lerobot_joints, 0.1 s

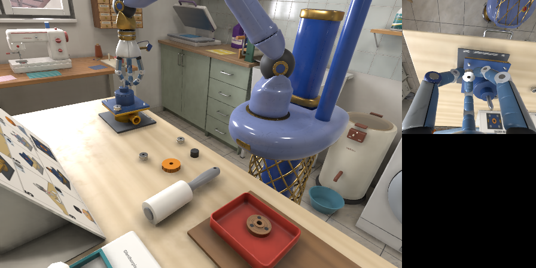R joints 46 34 -6 84 4 63 -118, 398 -397 129, 0 0 -100, 41 91 0, 19, tips 0 -18 146, 16 9 146, -15 8 146. Torso joints 559. Base. Camera 801 448 410, -60 -64 -48, -75 65 6
{"j1.pos": 45.6, "j2.pos": 34.1, "j3.pos": -5.9, "j4.pos": 83.5, "j5.pos": 3.7, "j6.pos": 62.8, "j7.pos": -117.8, "grip.pos": 13, "thumb_x.pos": 0.0, "thumb_y.pos": -17.9, "thumb_z.pos": 145.6, "index_x.pos": 15.6, "index_y.pos": 8.6, "index_z.pos": 145.8, "middle_x.pos": -14.5, "middle_y.pos": 7.9, "middle_z.pos": 145.6, "t1.pos": 559.2, "forward.pos": 0.0, "left.pos": 0.0, "turn_left.pos": 0.0}

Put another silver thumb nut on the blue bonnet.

{"j1.pos": 45.5, "j2.pos": 34.6, "j3.pos": -5.9, "j4.pos": 84.7, "j5.pos": 3.7, "j6.pos": 61.0, "j7.pos": -117.7, "grip.pos": 3, "thumb_x.pos": 0.0, "thumb_y.pos": -7.7, "thumb_z.pos": 140.7, "index_x.pos": 2.2, "index_y.pos": 0.2, "index_z.pos": 138.7, "middle_x.pos": -2.3, "middle_y.pos": 0.4, "middle_z.pos": 138.7, "t1.pos": 559.2, "forward.pos": -0.1, "left.pos": 0.0, "turn_left.pos": 0.0}
